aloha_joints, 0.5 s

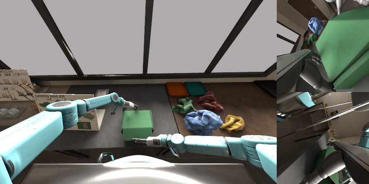R joints 32 42 -97 98 -35 -7 33, 275 -65 910, 49 22 -84, -17 97 16, 96, tips 40 -31 112, 25 134 107, 4 153 102. L joints 55 15 -94 47 114 -32 -83, 492 71 918, 17 1 -99, -8 100 0, 83, tips 15 2 125, 21 -96 126, 4 -95 125. Torso joints 544. Base. Head 0 49. Camera 95 0 1599, 66 0 -75, 0 -100 0
[0.963, 0.269, -1.640, 0.812, 1.991, -0.555, -1.444, 0.86, 0.015, 0.002, 0.125, 0.021, -0.096, 0.126, 0.004, -0.095, 0.125, 0.560, 0.737, -1.697, 1.712, -0.619, -0.125, 0.570, 1.00, 0.040, -0.031, 0.112, 0.025, 0.134, 0.107, 0.004, 0.153, 0.102, 0.544, 0.000, 0.000, 0.000, -0.001, 0.850]

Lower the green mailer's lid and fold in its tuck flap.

[0.964, 0.270, -1.641, 0.814, 1.990, -0.554, -1.443, 0.86, 0.015, 0.002, 0.125, 0.021, -0.096, 0.126, 0.004, -0.096, 0.125, 0.321, 0.706, -1.425, 1.638, -0.800, -0.047, 0.485, 1.00, 0.039, -0.032, 0.112, 0.025, 0.135, 0.107, 0.004, 0.153, 0.102, 0.544, 0.000, 0.000, 0.000, 0.000, 0.850]
